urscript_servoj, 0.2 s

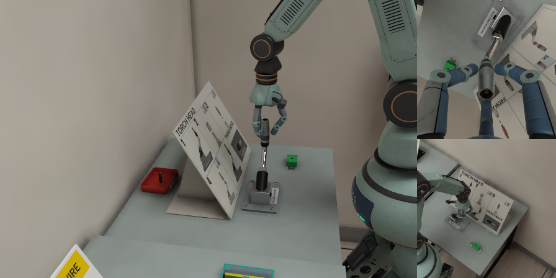R joints 27 7 129 5 37 -21, 307 -160 196, 0 0 -100, 99 -17 0, 31, tips 0 -24 147, 20 12 147, -20 11 147. Torso joints 280. Base. Camera 466 945 722, 1 -90 -44, -100 1 -4
servoj([0.4669, 0.1271, 2.2459, 0.0946, 0.6495, -0.3682])
rq_move(200)
set_thumb([0.000, -0.024, 0.147])
set_index([0.020, 0.012, 0.147])
set_middle([-0.020, 0.011, 0.147])
set_torso([0.280])
set_base([0.000, 0.000, 0.0000])

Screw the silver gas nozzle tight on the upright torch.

servoj([0.4670, 0.1270, 2.2459, 0.0945, 0.6497, -0.3619])
rq_move(216)
set_thumb([0.000, -0.019, 0.147])
set_index([0.016, 0.010, 0.147])
set_middle([-0.015, 0.008, 0.147])
set_base([0.000, 0.000, -0.0001])
